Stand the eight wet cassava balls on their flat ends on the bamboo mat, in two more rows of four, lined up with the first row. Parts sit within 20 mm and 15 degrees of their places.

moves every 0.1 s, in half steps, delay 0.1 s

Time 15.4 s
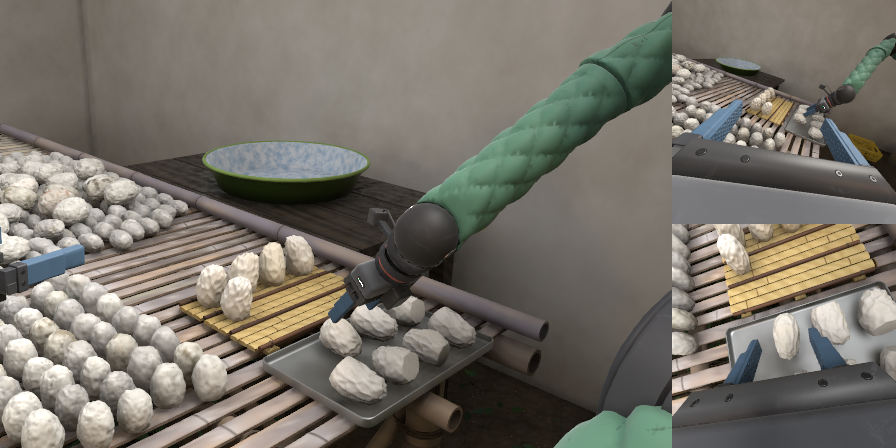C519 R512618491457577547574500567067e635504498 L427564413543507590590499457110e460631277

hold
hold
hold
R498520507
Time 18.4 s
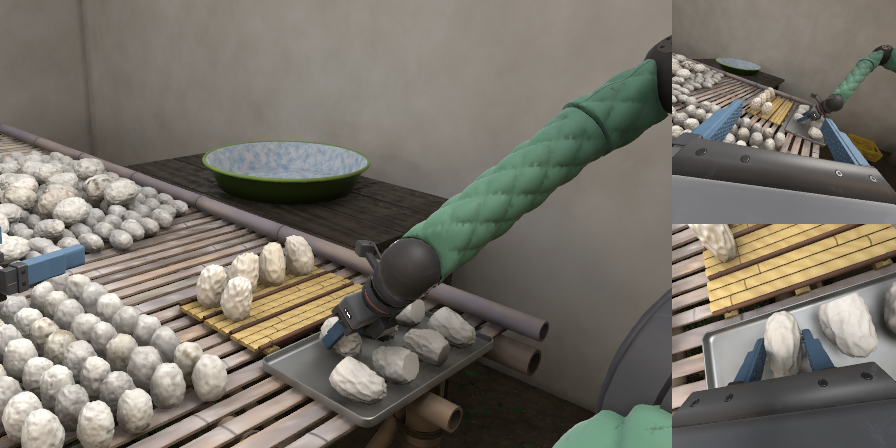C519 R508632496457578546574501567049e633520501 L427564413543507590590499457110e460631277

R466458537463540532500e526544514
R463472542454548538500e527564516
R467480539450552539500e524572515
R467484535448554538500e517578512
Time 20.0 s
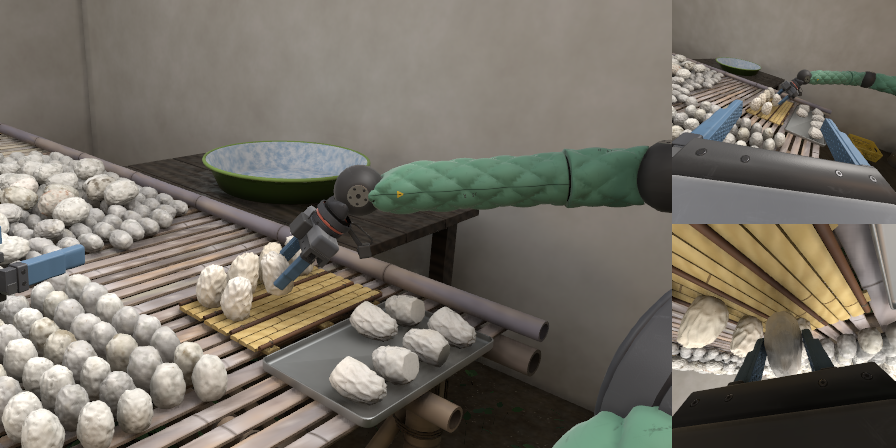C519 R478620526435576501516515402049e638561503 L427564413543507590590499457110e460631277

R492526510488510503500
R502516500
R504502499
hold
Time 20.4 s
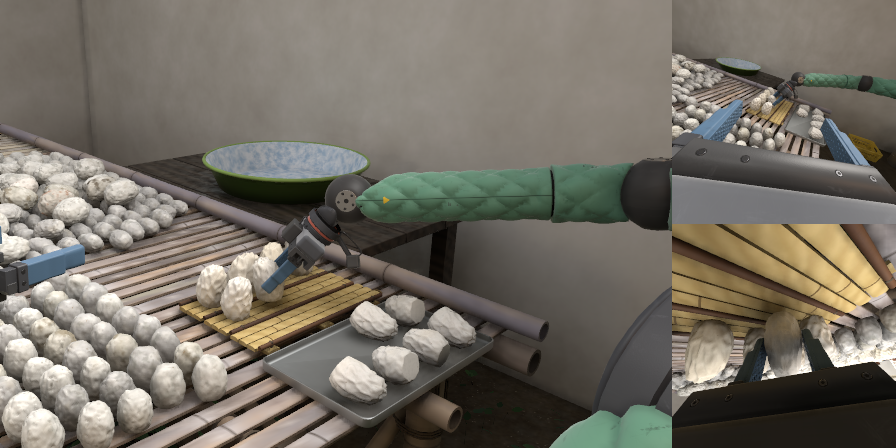C519 R474625530434575497504499400049e634567502 L427564413543507590590499457110e460631277

hold
R501504498
R501512498
R501514498
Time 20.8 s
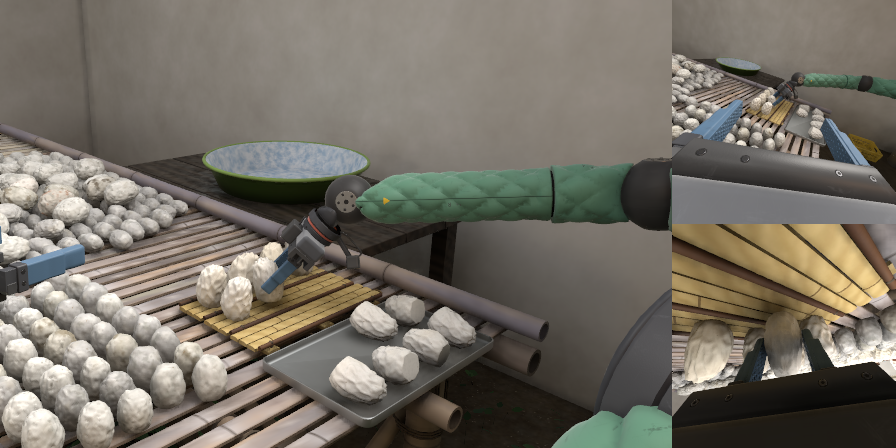C519 R474626530433575497504500400049e633567502 L427564413543507590590499457110e460631277

R502508500
R504504499
R503502497
hold
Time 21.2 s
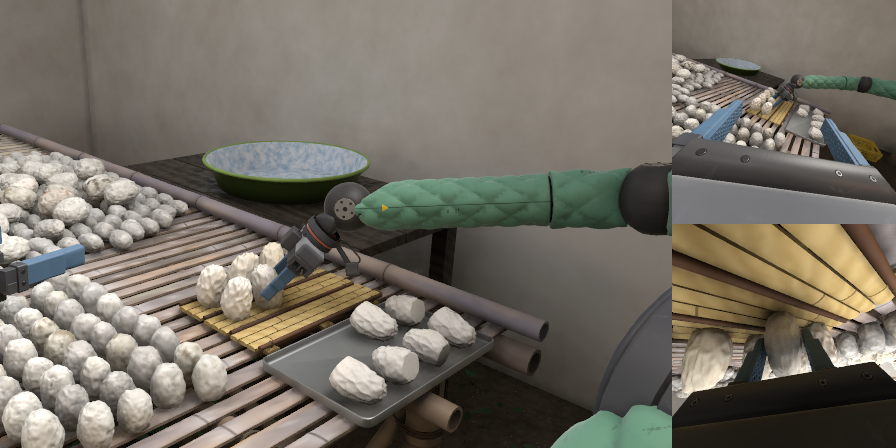C519 R474629530433575497504500400049e633569501 L427564413543507590590499457110e460631277

hold
hold
R502498500500500500513
hold
hold
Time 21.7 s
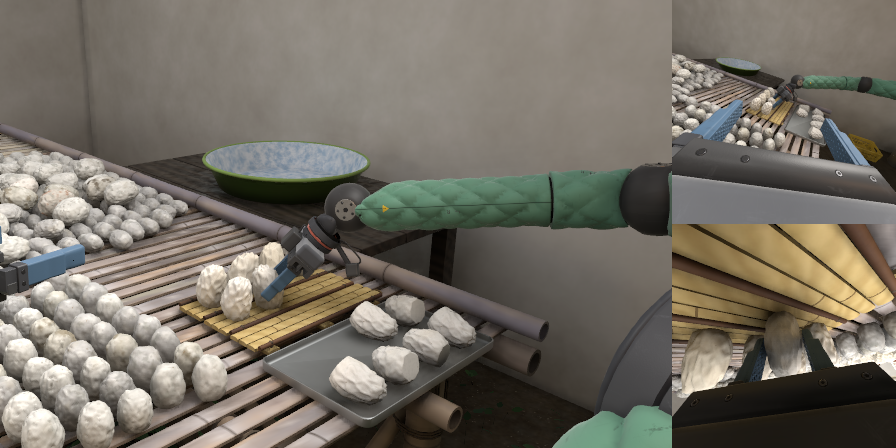C519 R474629530433574497504500400049e633569501 L427564413543507590590499457110e460631277

hold
hold
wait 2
R512476499
R525454500500496500505
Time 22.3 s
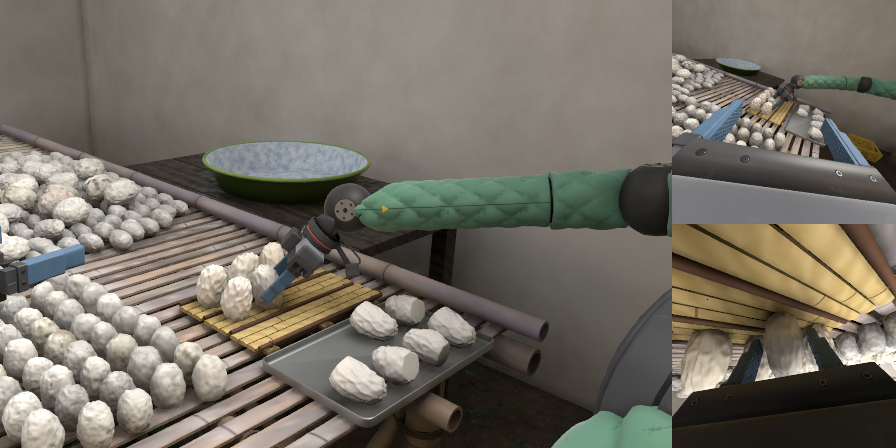C519 R474629530433575497504500400062e633569501 L427564413543507590590499457110e460631277

R541438500506484492500
R555438499512468483500
R559456498517452477500
R555482497518442473500
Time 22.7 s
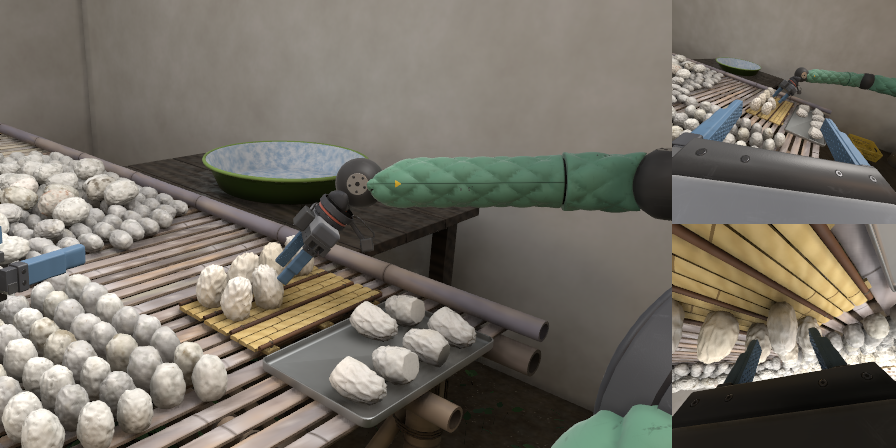C519 R482618530439579493517504402067e639562504 L427564413543507590590499457110e460631277

R551494498516436471500
R552494495512430472500
R554494495506430476500
R555496497502430477500
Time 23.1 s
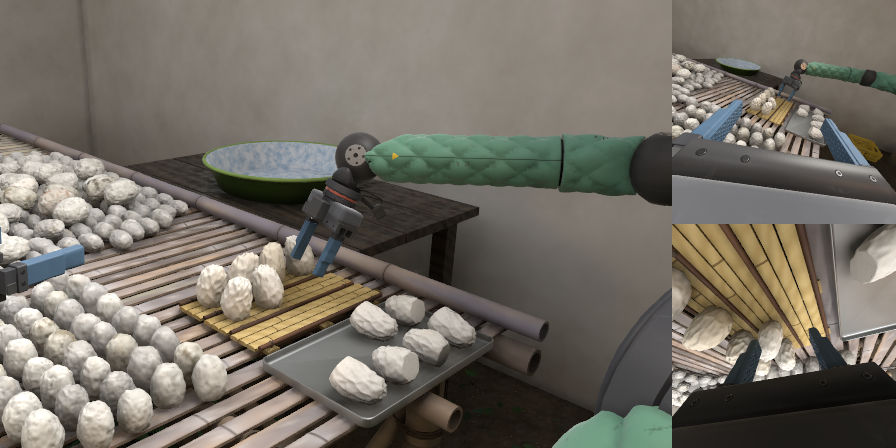C519 R493616530463590479562507422067e635557503 L427564413543507590590499457110e460631277

R557498496499426478500
R554498495495426481500
R555498497491428482500
R555498497485428483500
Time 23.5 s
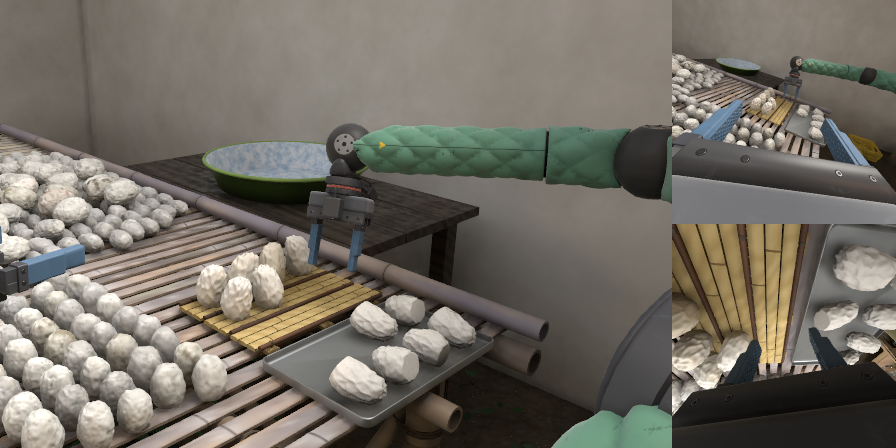C519 R505616529492594466593495465067e628554502 L427564413543507590590499457110e460631277

R555498497480430486500
R554498495476430487500e436502477
R555500497472434486500e430480474
R554500495468434487500e427466473
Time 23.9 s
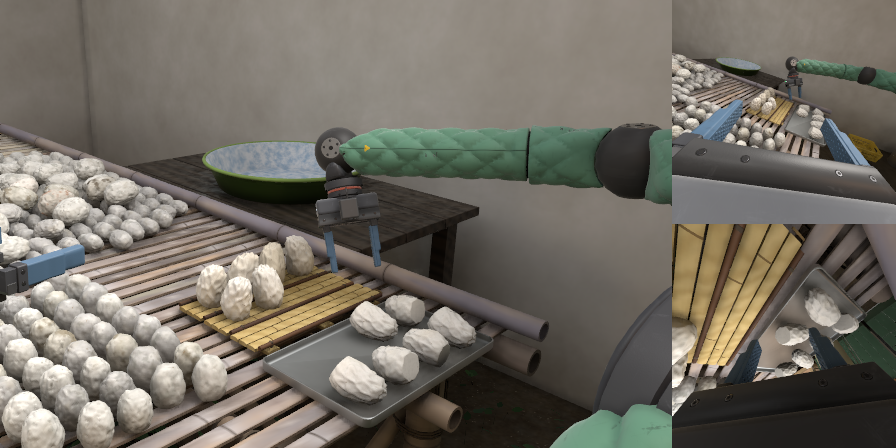C519 R517616529522588458597484518067e620553499 L427564413543507590590499457110e460631277

R557502496467442490500e432472476
R555502499467450492500e442470475
R549506496476464496500e459482483
R538514495487482497500e480508493
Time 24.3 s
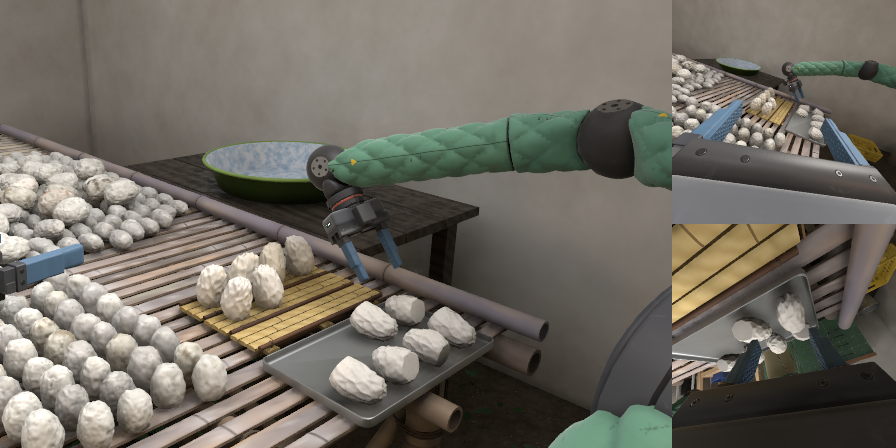C519 R528617528549574453578488562067e611543496 L426564413543507590590499457110e460631277

R522510497e482518494
hold
hold
R503498497
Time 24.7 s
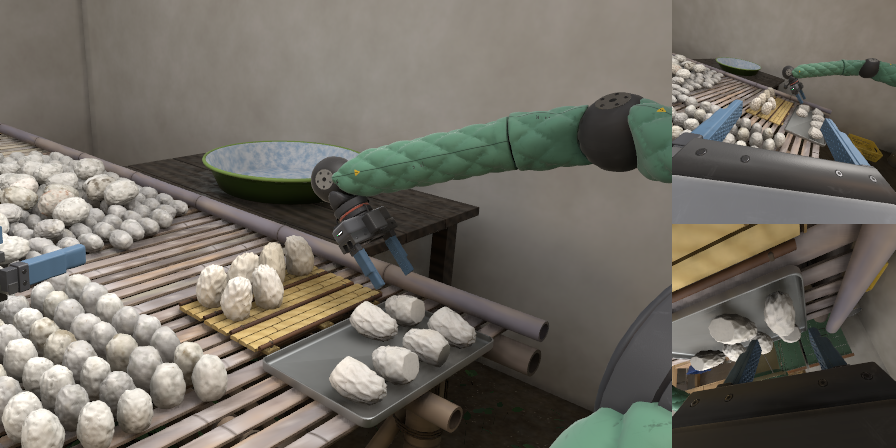C519 R533620528553570453572491568067e611542496 L427564413543507590590499457110e460631277

R505500497
R510516491
R519536485
R522550482
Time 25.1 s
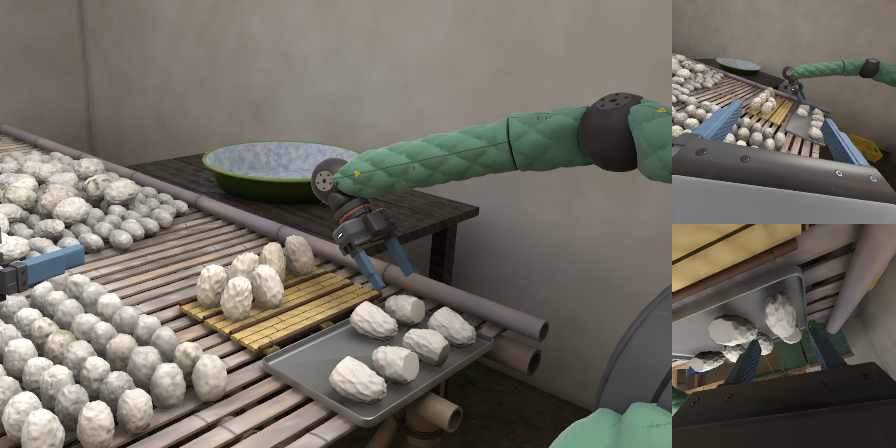C519 R533621527553570453572491568067e612543497 L427564413543507590590499457110e460631277

R522552480500500500497
R518540483
R514526488
R509512494500500500497
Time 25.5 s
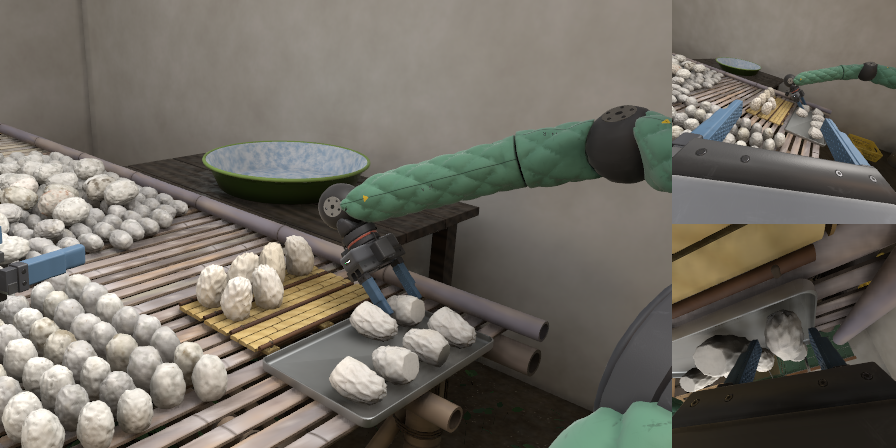C519 R537632523554570453572490568064e616547498 L427564413543507590590499457110e460631277

hold
R504498499500500502497
hold
R502496500500500500497
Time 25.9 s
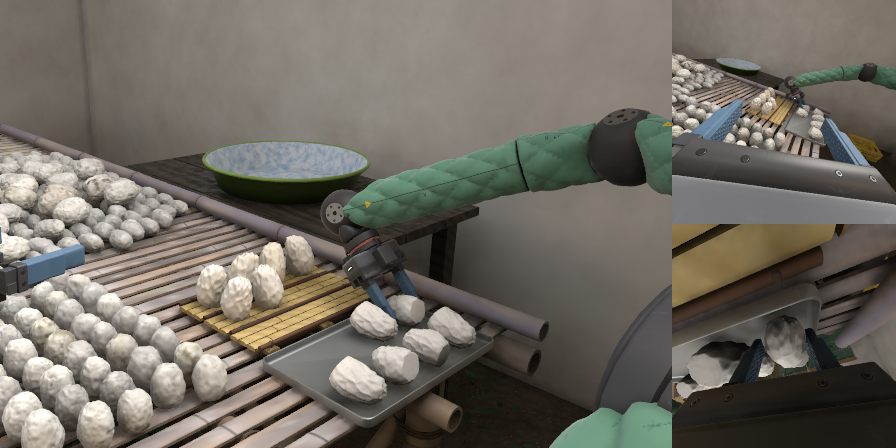C519 R538634522553570453572491568058e617548499 L427564413543507590590499457110e460631277

hold
R501498498500500500497
hold
R504496499500500500497
